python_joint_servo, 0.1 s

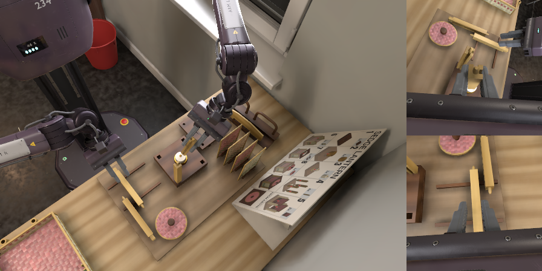R joints 36 36 -79 120 -16 -83 -84, 433 -33 80, 65 0 -76, 1 -100 0, 23. L joints 95 55 -103 90 -54 37 -116, 531 159 214, -2 -68 -73, -95 -22 24, 17. Torso joints 743. Base. Camera 786 -74 943, -31 34 -89, 64 76 7
right.servo_j([0.633, 0.628, -1.371, 2.087, -0.275, -1.445, -1.469])
right.gripper.move(0.023)
left.servo_j([1.665, 0.964, -1.794, 1.577, -0.936, 0.652, -2.032])
left.gripper.move(0.017)
torso.move(0.743)
base.move(0.000, 0.000, 0.000)

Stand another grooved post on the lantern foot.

left.servo_j([1.662, 0.982, -1.847, 1.532, -0.903, 0.682, -2.243])
left.gripper.move(0.000)
